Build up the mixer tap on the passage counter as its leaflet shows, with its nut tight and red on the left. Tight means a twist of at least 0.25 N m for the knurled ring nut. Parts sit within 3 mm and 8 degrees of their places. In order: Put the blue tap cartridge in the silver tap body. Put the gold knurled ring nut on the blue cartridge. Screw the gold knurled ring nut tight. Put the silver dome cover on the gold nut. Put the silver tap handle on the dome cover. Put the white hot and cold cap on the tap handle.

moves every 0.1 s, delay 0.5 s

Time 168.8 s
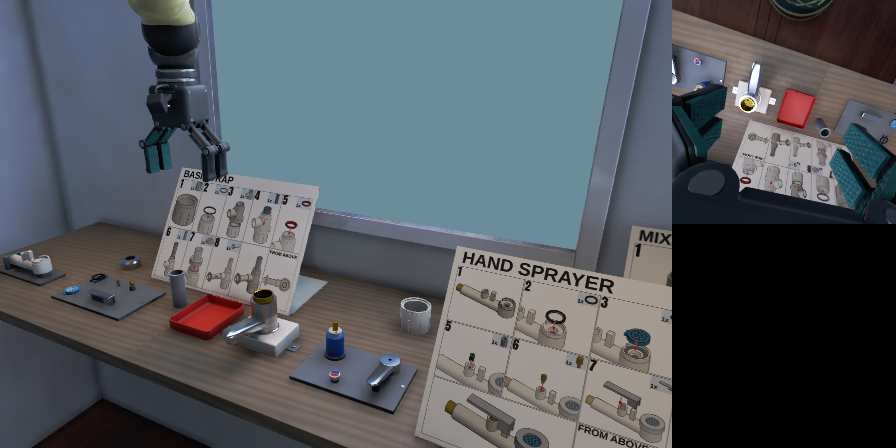C519 R436549450500600500410500544112e445431347

hold
B503500505
B512500519
R499501502 B523501537
B532502552
B537502559
B538502559
R499498498 B535502554
B528501543
B517500525
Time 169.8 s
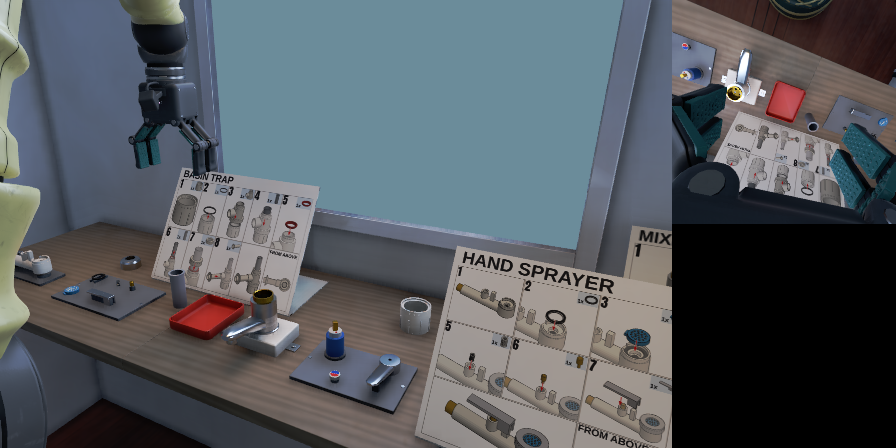C519 R424549464500600500406500535112e444431361

R501499498
R503497496
hold
R500501501
hold
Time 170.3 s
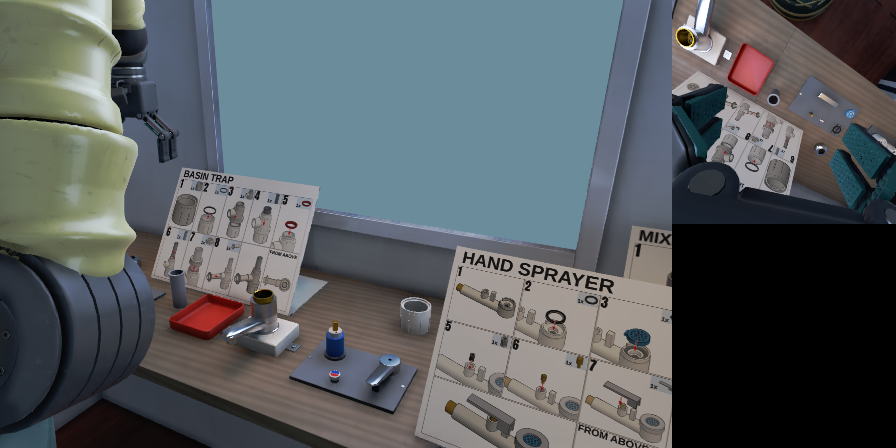C519 R401549485500600499402500519112e438431386

hold
hold
hold
hold
hold
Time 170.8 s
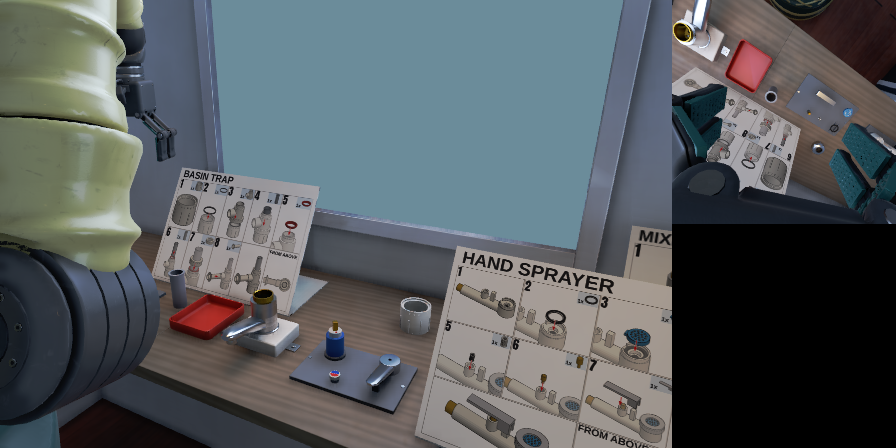C519 R401549484500600500402500518112e439431387

R510506496500499500460
R522512492500496500460
R532518489500491500460
R537520487500486500460
R537520486500483500473
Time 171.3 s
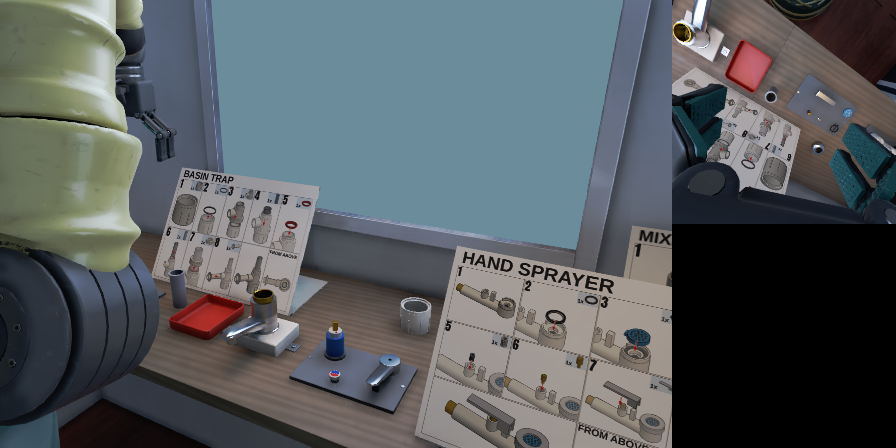C519 R402549484500600500402500518112e439431387

R535520487500481500500
R534520488500481500500
R534520488500481500500
R535519487500481499500
R535519486500481499500e538508499
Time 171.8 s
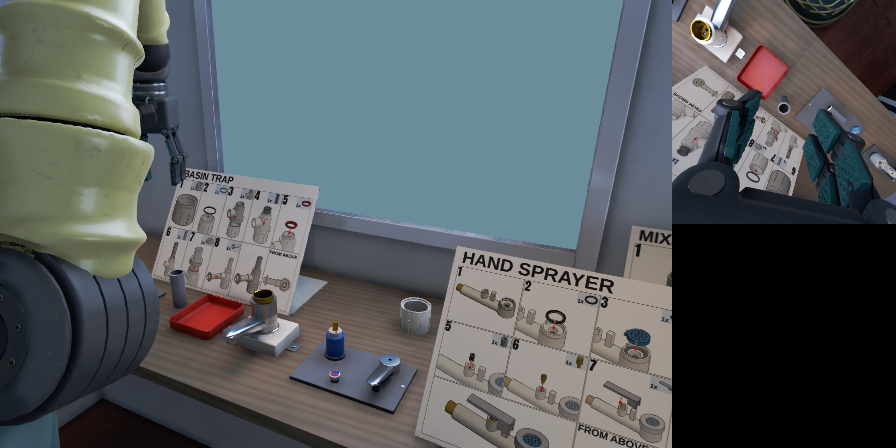C519 R418558478500600500400500499047e453431386

R534520486500481500500
R535520487500481500500
R535520487500481499500
R534519487500481499500
R534519487500481500500
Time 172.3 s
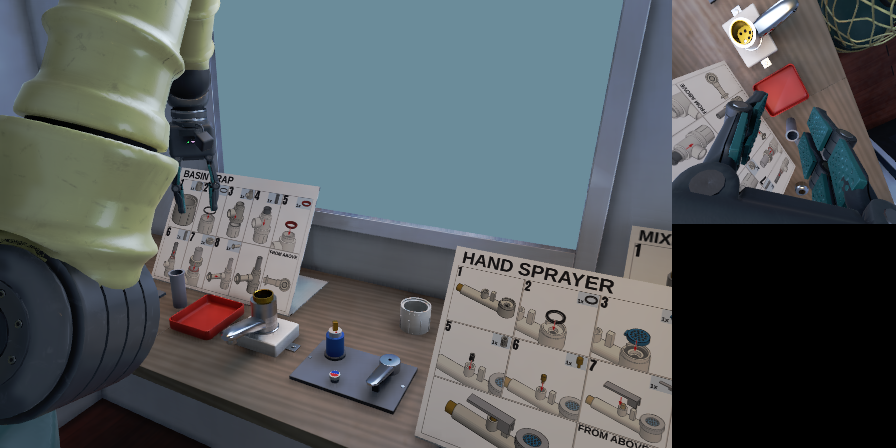C519 R436569470500600500407500464046e473434386

R534519487500481500500
R535520487500482499500e536515494
R534520486500482499500e536516493
R535520487500481499500
R535520487500481500500
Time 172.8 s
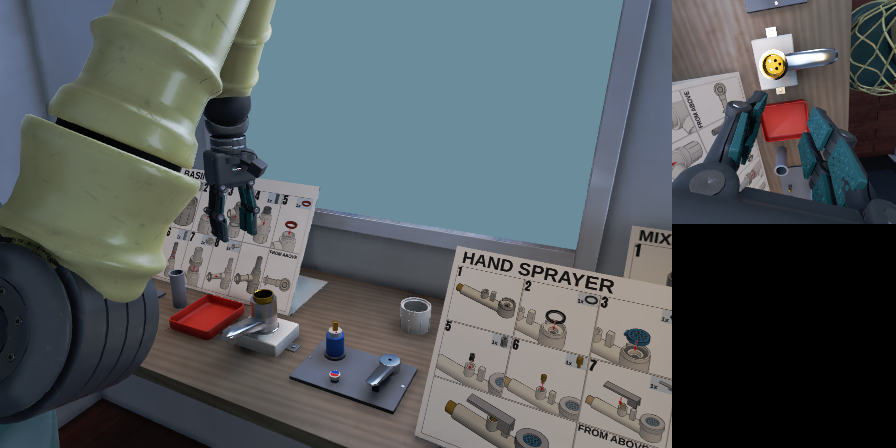C519 R455580463499600500426499433046e494440384

R534520487500481500500
R534519487500481499500
R534519487500481499500
R533520488500482499500e531521487
R533521489500486499500
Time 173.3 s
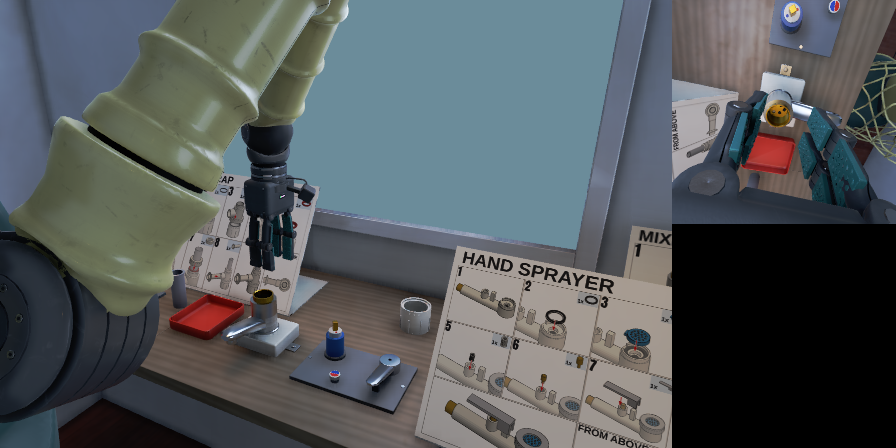C519 R474591455499600500454500411046e514450379

R530520490500490499500
R522515492500495500500
R513509494500498500500
R506504497
R501501499500500499500
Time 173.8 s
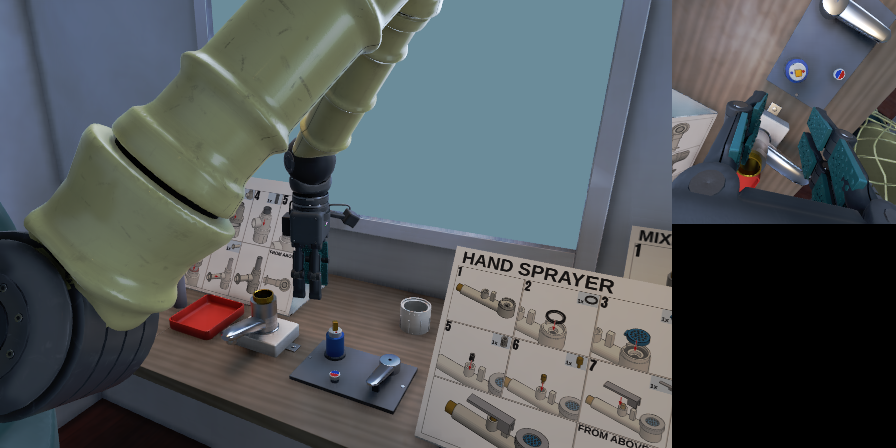C519 R493602448500600500485500401046e531460371

hold
hold
hold
R500500500
R500503500500497500500
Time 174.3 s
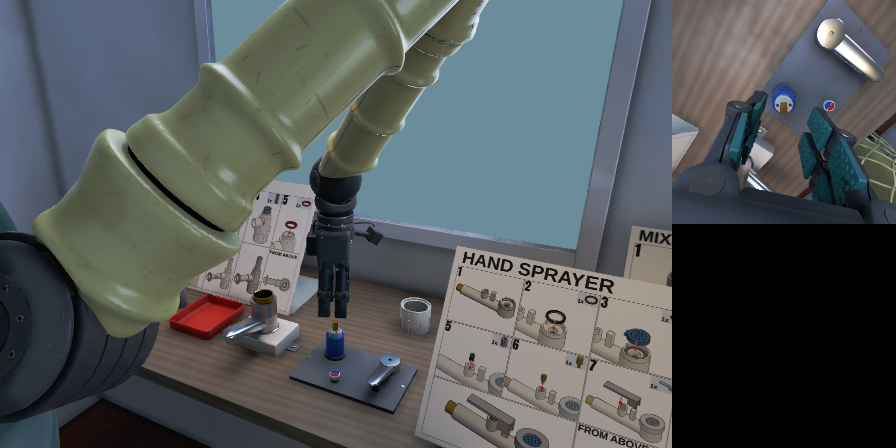C519 R499607446500600500490500400046e535464369

R501508501500491500500
R501511501500487500500e509512505
R501512500500485500500e510513504
R501512500500484500500e509513504
R500512500500483500500e508512505
R499512500500485500500e507511506
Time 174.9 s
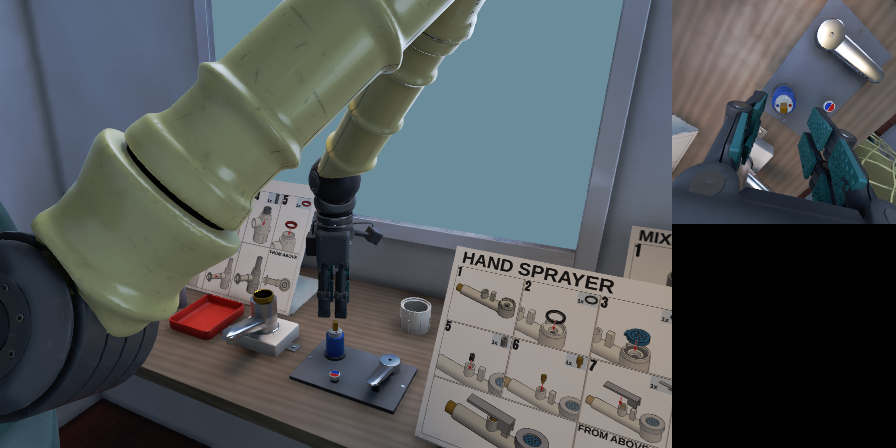C519 R500608446500600500496500400046e536465370

R499512500500487500500e505510507
R500512500500491500500e503508507
R500510500e502506506
R500507500
hold
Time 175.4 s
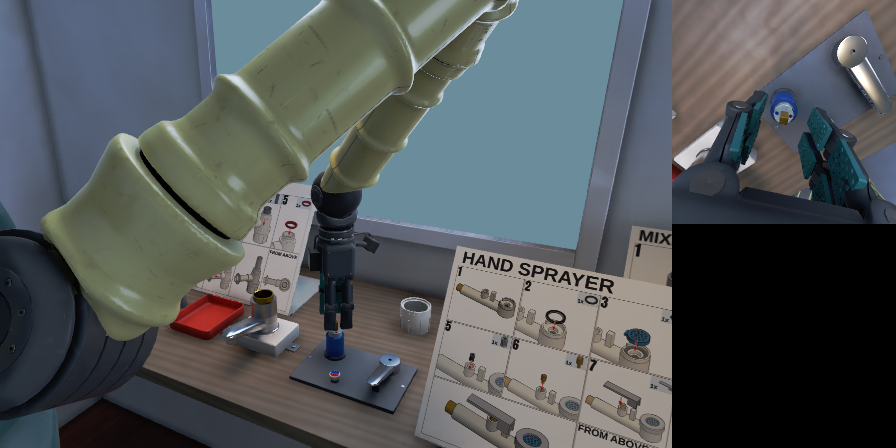C519 R500615446500600500523500403046e541472372

hold
R499499500500500500460
R499499500500500500460
R500500500500500500460
R500500500500500500468
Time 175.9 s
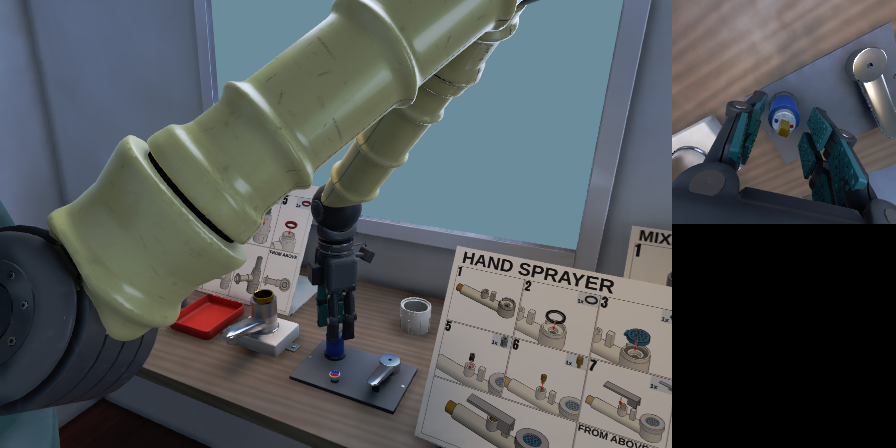C519 R500620446500600499533499406046e542474375

hold
hold
hold
hold
R500491500
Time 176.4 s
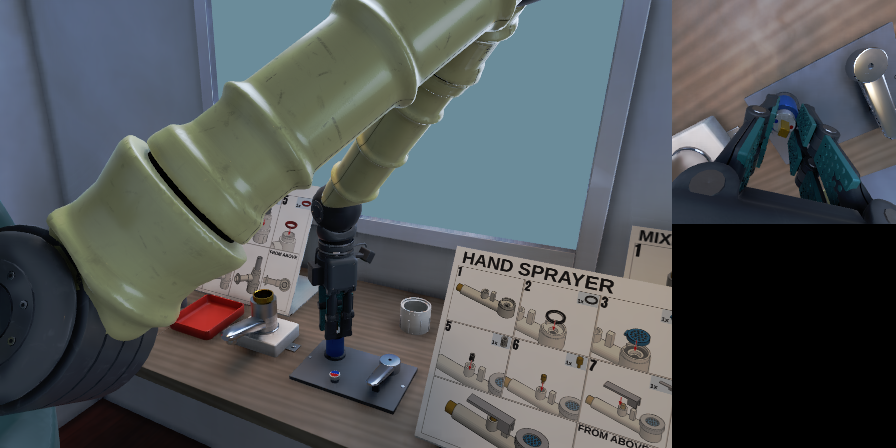C519 R500620446500600499533500406022e542474375

R500482500
R497477502500504499500
R493478504500509499500
R492482506500514500500e491489497
R493486505500517500500e491490499
R494488504500519500500
R493488504500519500500
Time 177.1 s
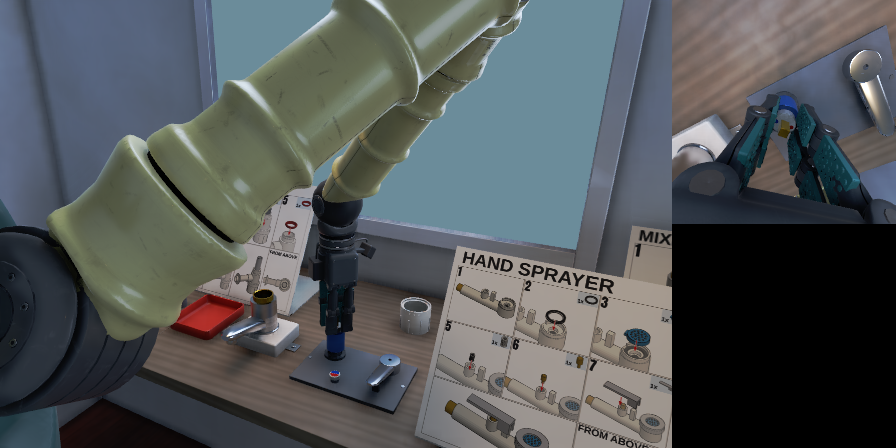C519 R500614446500600500531500405022e541471371

R492489505500519500500
R492489505500518500500
R493490505500518500500
R493490505500519500500e487489503
R493490505500519500500
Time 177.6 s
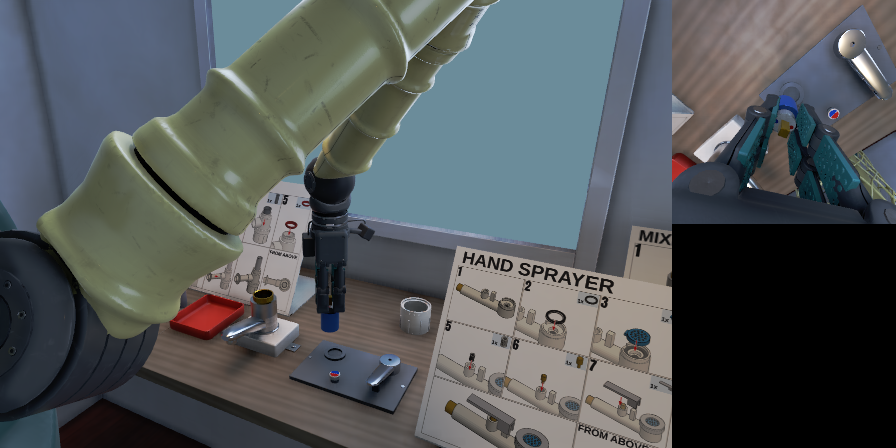C519 R497607449500600500503500400022e534464372

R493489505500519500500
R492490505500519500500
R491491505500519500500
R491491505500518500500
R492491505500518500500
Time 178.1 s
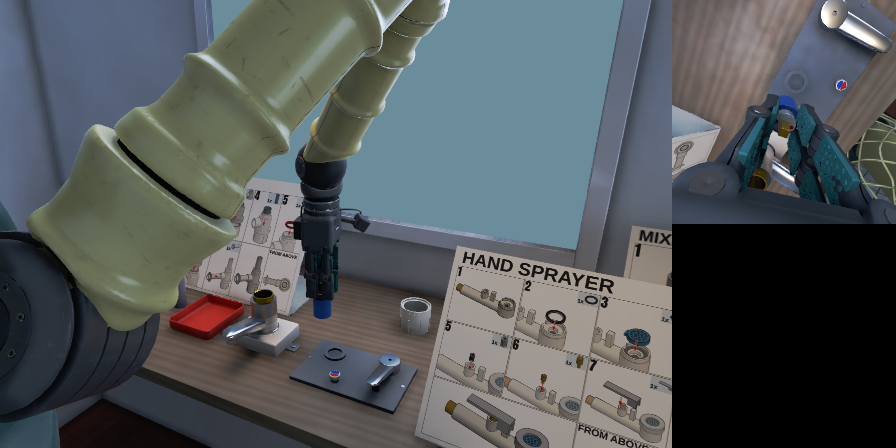C519 R493601451500600500468500405022e526457374

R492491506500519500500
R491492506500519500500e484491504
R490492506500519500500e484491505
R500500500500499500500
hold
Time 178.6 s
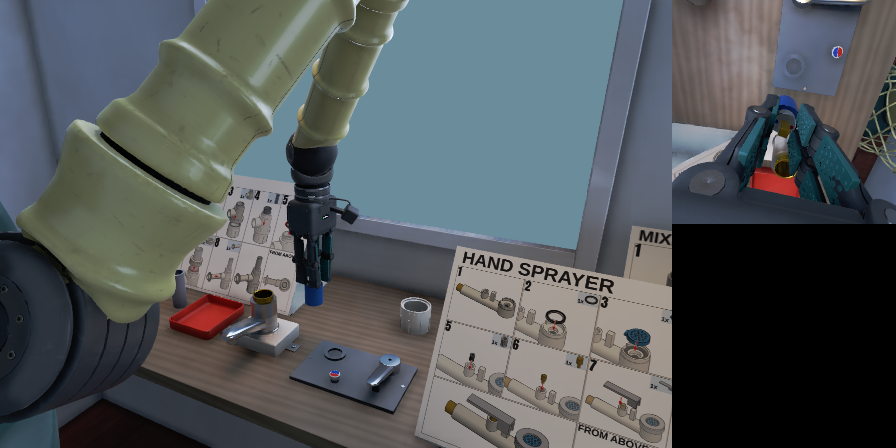C519 R489596454500600500438500422021e516450377

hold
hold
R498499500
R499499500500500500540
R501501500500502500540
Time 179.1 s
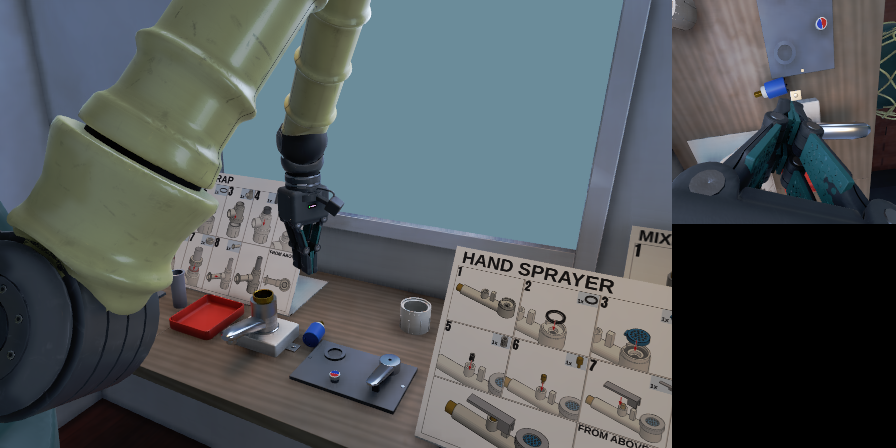C519 R486594456501600499425500434000e512448378

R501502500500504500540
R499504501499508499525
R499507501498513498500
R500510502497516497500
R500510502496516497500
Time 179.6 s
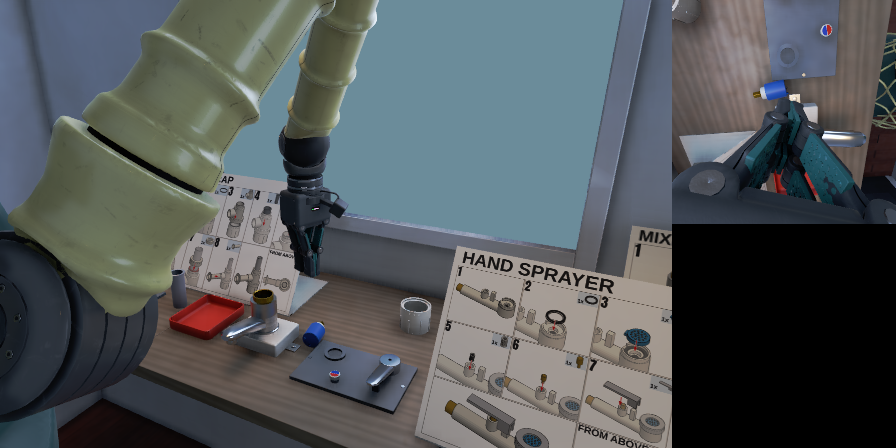C519 R487594456500600500425500434006e512448378

R500510502494516497500
R500510502492516497500
R500511502491515497500
R501511502491514497500
R501511502490514497500
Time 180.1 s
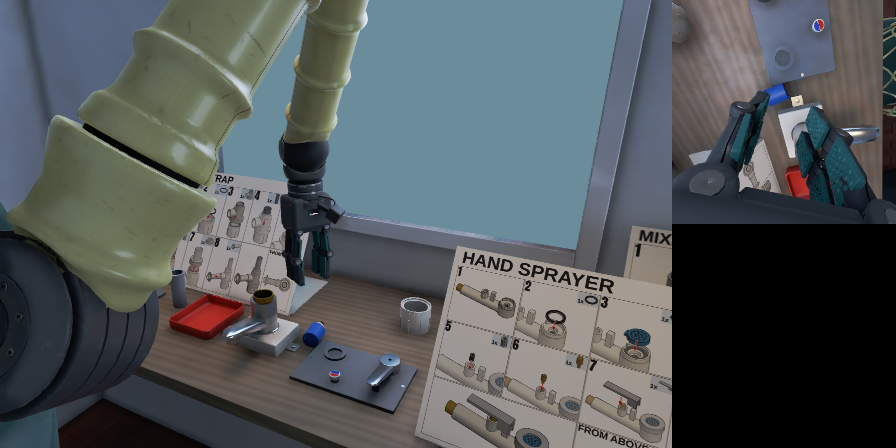C519 R487598457503600496413500451042e504447387

R501511502489513497500
R500512503488512498500
R500512503487512499500
R501512502486512499500
R501512502486511499500e503525525
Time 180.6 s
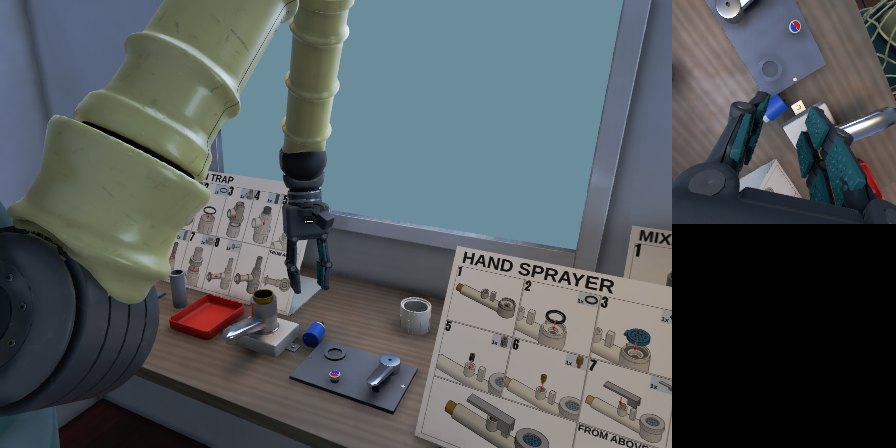C519 R488603458504598479403500478042e496451401

R501513502486511500500e505527524
R502513502486511501500
R502512503486510502500
R501512503486510502500
R501512502486510502500
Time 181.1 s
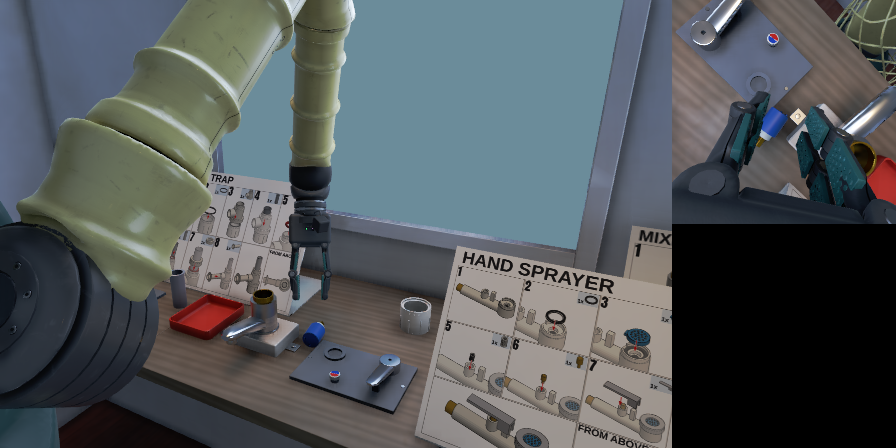C519 R488610459499589454400500503042e495462415

R501511501486509503500
R501509501489507502500
R501506500493504501500
R500502500496502501500
hold
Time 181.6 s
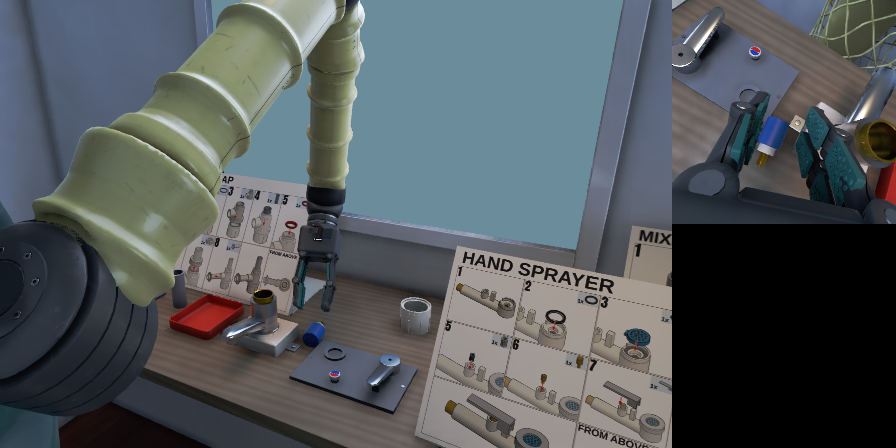C519 R489616461486575436402500521042e498478427

hold
R500503499
R500507499
R501513500500501500500
R501516501
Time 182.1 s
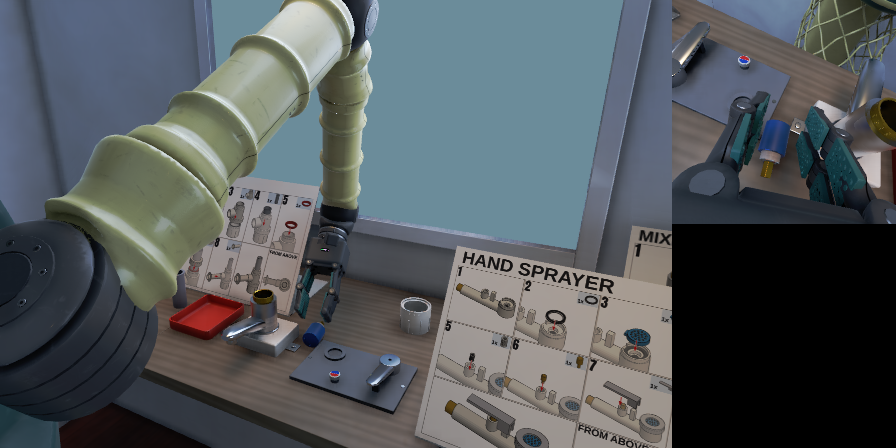C519 R489620461477564427404500530042e500486432

R501515500501501500500
R500512500
R500507499
R500504500
hold
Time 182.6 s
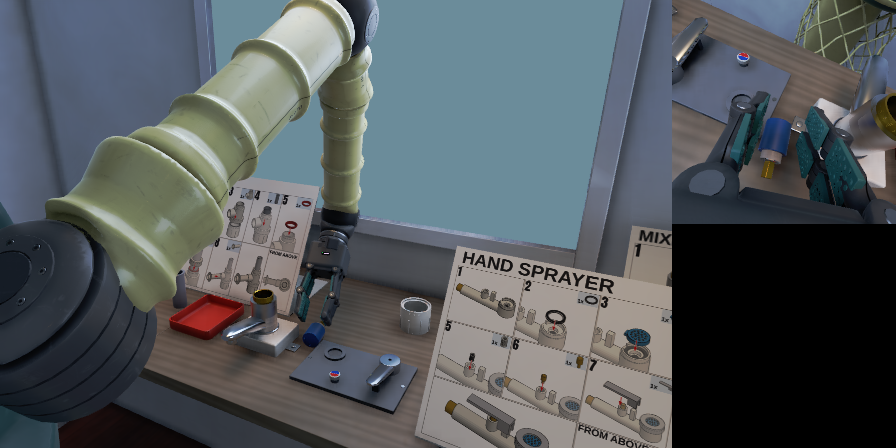C519 R490625461477564427405500530042e500490434

hold
R499500500500500500460
R499500500500500500460
R500500500500500500463
hold
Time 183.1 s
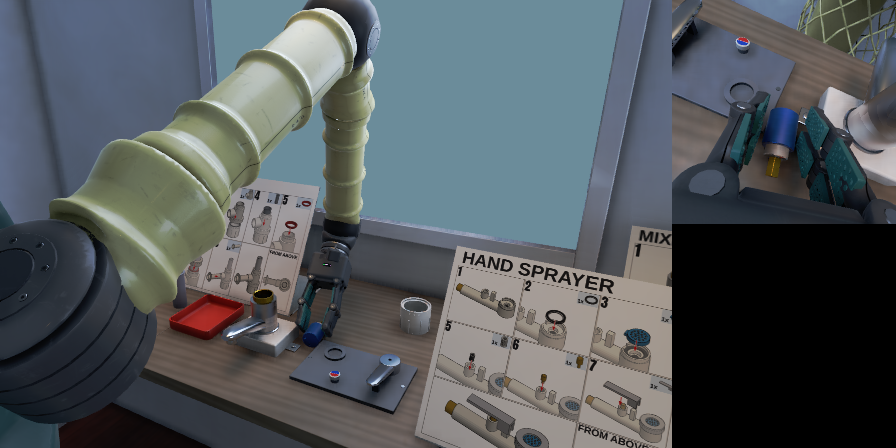C519 R490629461476565428405500531042e501492435

hold
hold
hold
hold
R500494499
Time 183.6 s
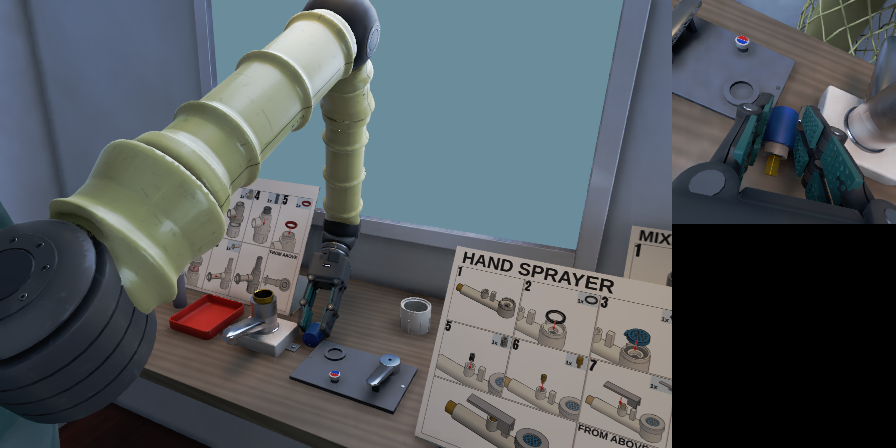C519 R490629461476565428405499531033e501492435

R501488499500500499500
R501482498503499499500
R501480496506497498500e502476484
R502484495510495497500e501471480
R503490494514494497500e498469480
R503494494516493497500e496468478
R502495493517493496500e497469477
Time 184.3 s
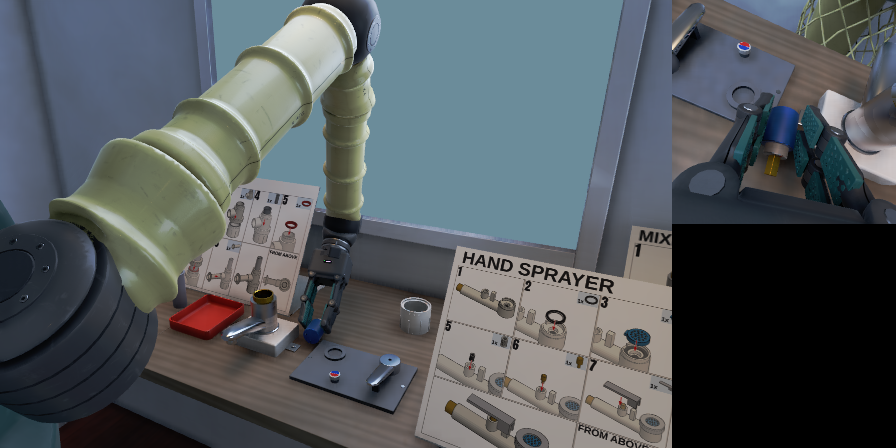C519 R491624461477566429405500530033e500488433

R503496492517493496500e498472476
R505496492516493497500e499473475
R506497492516493498500e500476475
R505497492517493499500e500476474
R505497491517493499500e501477474
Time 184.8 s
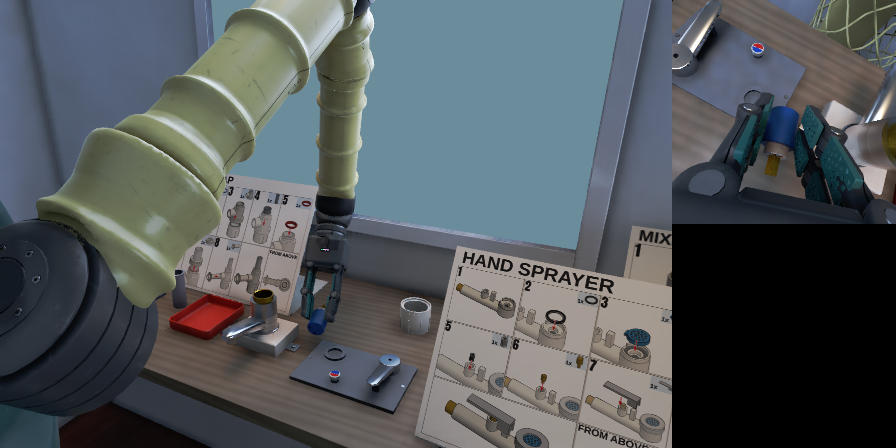C519 R492619457489583445402500520033e500472421

R506498490517493499500
R506499490517493500500
R506500490516493500500
R507500490516493500500
R506501491517493501500
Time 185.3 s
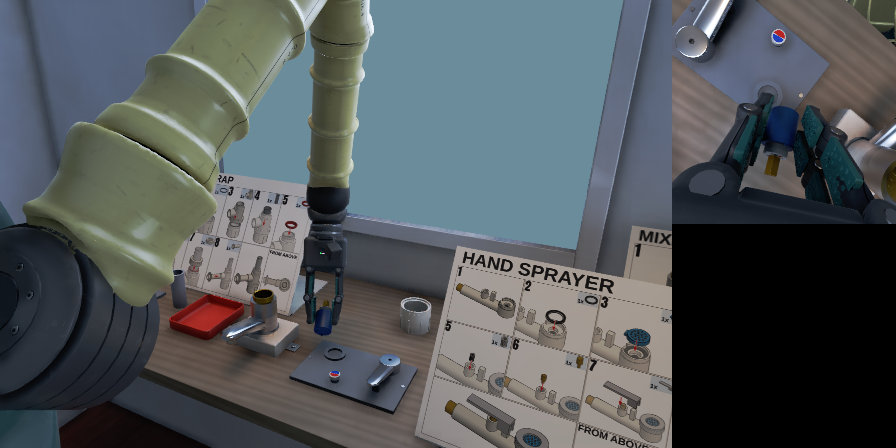C519 R495618453498596473400500507033e500459408

R506502491517493502500
R506502491516493502500
R505503492516493502500
R503504493516493503500
R501506494516493503500
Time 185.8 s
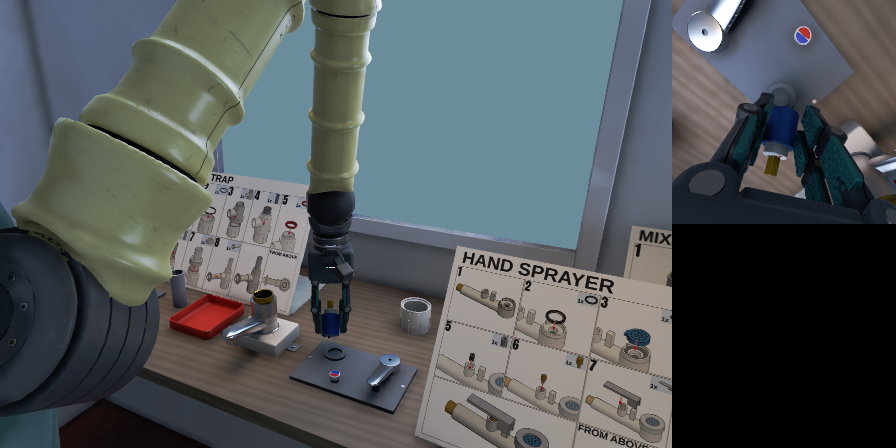C519 R498619448500600504400500493033e501451396

R502507495517493504500
R502507495517493504500e523514499
R503507495516493505500e531518496
R502508494515494505500e536522492
R502508495513495504500e539524488
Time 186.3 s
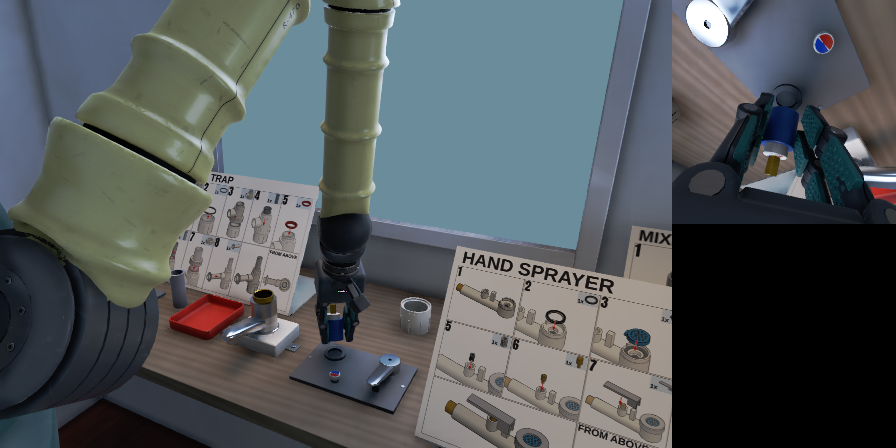C519 R500621444493594533402500480033e504451392

R501506497509496503500e529518489
R500503498505497502500
R500501499503499501500
hold
hold
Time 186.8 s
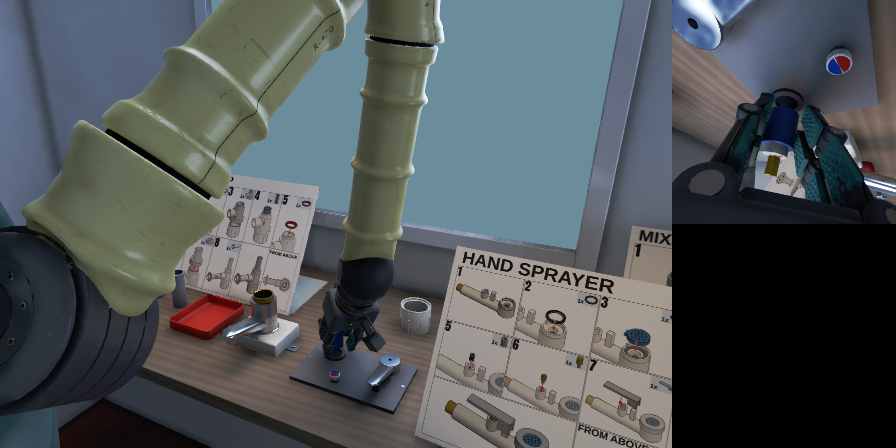C519 R502625441481580557405500468033e521460388

hold
R499503501
R499506501
R499506501
R500503501
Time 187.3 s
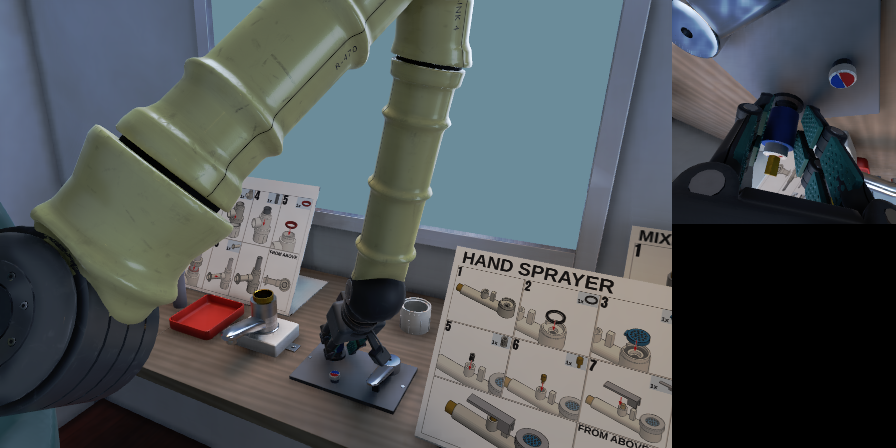C519 R502626441478576561406500466033e526463386

hold
R499500501
hold
hold
R500500500
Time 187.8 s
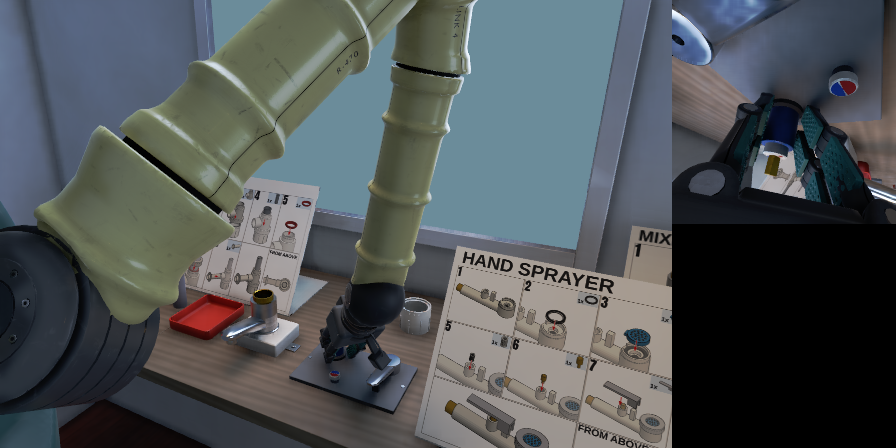C519 R502628441478577561406500466033e526465388

hold
hold
hold
R499500500500500500517
hold
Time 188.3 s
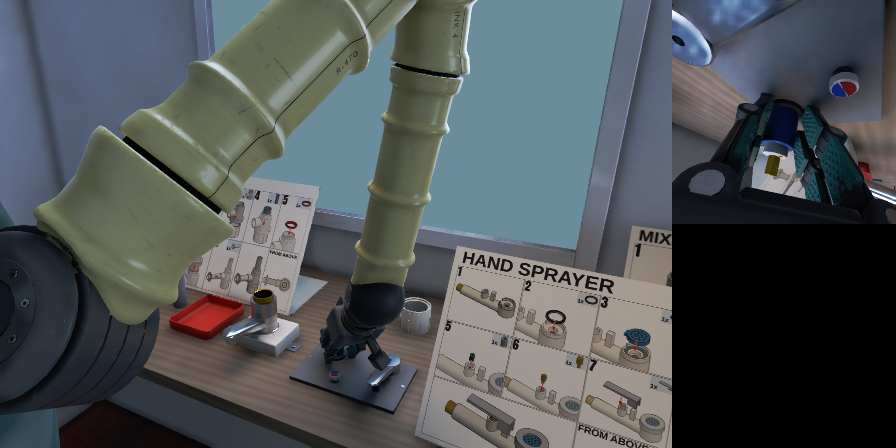C519 R502628441478577561406500466033e526465388

hold
hold
hold
hold
R500495500
R500488500499500499500
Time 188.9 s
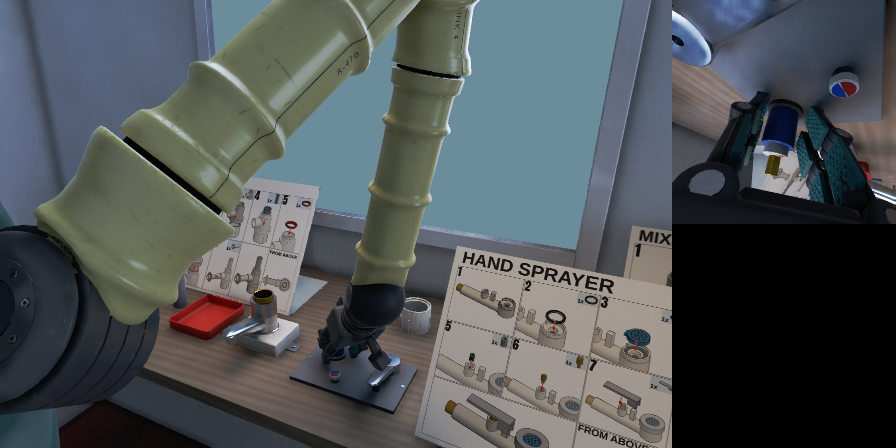C519 R502628441478576561406500466051e526466388

R500481500498499499500
R499478501496497498500
R498486502492493496500
R498497503488491494500
R499502504487490494500
R499503503488490494500
R501500502489490493500e545526462
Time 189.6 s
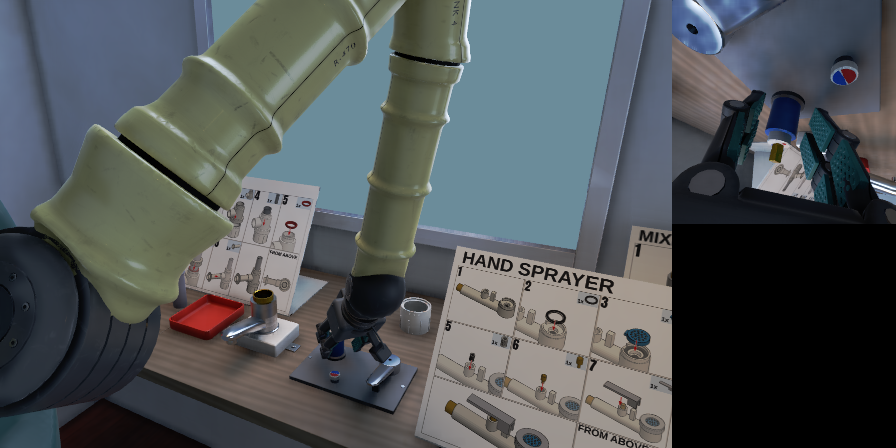C519 R502623441478578559406500465050e524459382

R500497503489490493500e542529467
R497493504489489492500e529523478
R497490503490488492500e514513492
R498488502490487492500e503504501
R497488502491487492500e497499508
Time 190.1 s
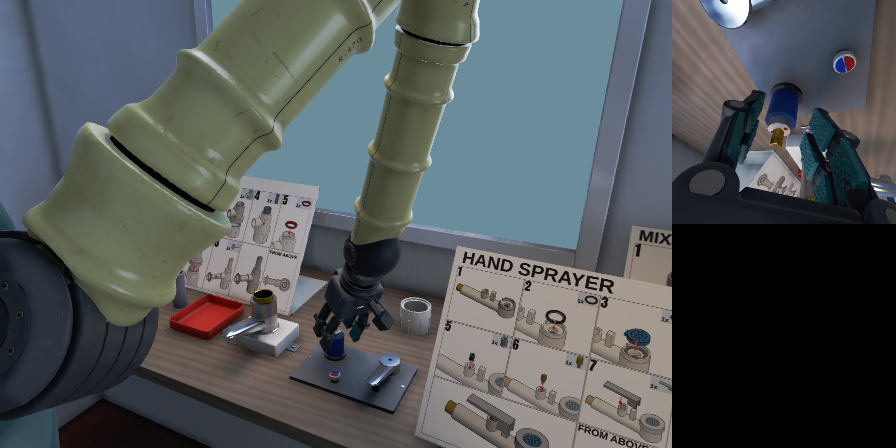C519 R502621442479590538414501449050e534463368

R497489503492486492500e493497511
R498488504493485493500e491494511
R498488503494484493500e491494509
R498488503496484494500e493495507
R498489502497484495500e496497504
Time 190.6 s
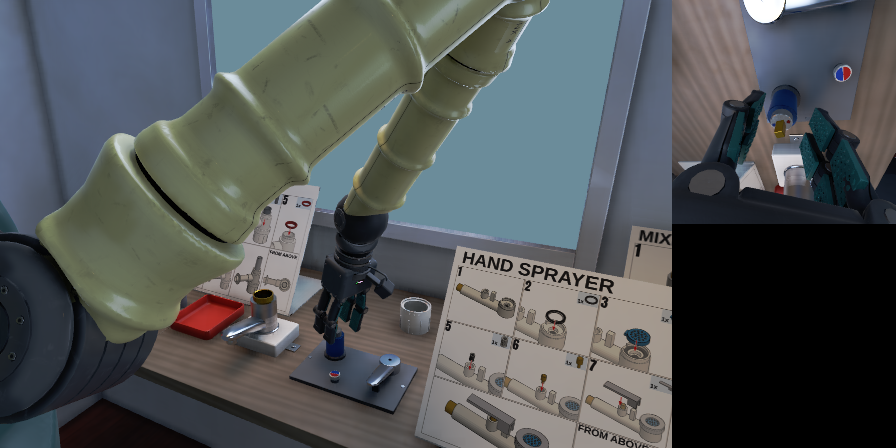C519 R501616444488598513429501430050e541469364

R498489502498484496500e498498501
R499492501498487497500
R499494501499491498500
hold
R499499500500499500500
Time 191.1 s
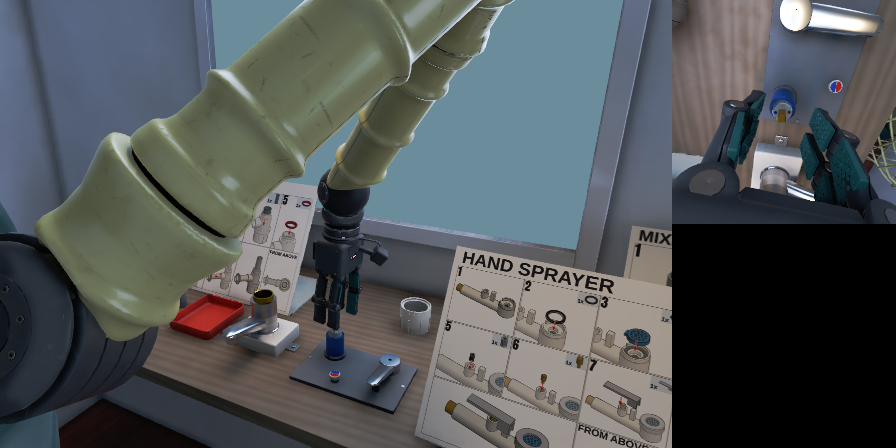C519 R500610446497600502452500412050e538466368

hold
hold
R499505500500494500496
R499510500500488500500
R500513500500485500500
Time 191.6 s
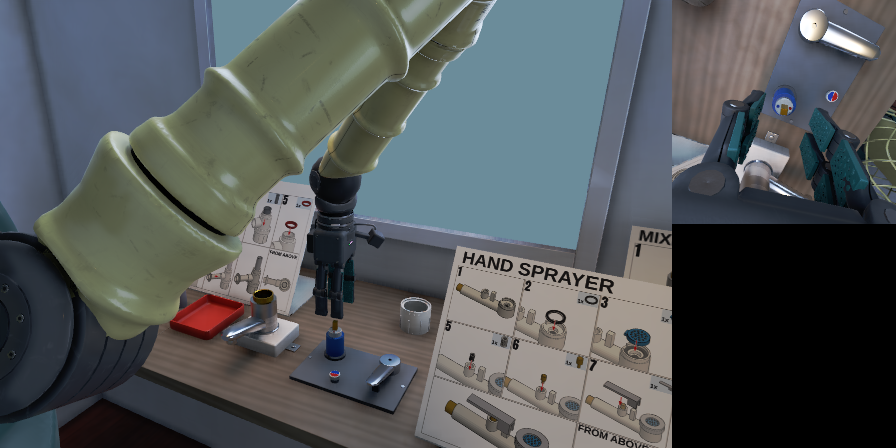C519 R500607446500600500465500406050e537466368

R500512500500484500500e509512504
R499512499500483500500e509513504
R500512499500484500500e508512504
R500512500500486500500e506510505
R499513500500489500500e505509507
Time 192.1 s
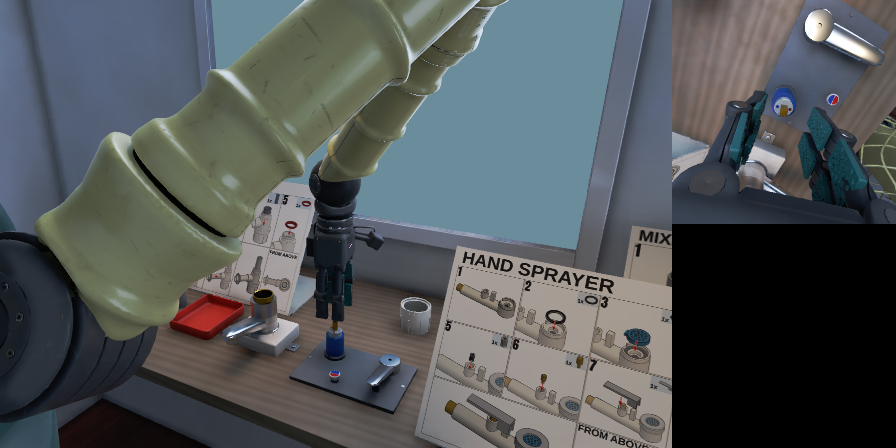C519 R500610446500600500477500403046e539469370

R499512500500494500500
R500509500
R500504500
R499500500501500500500
R499499500
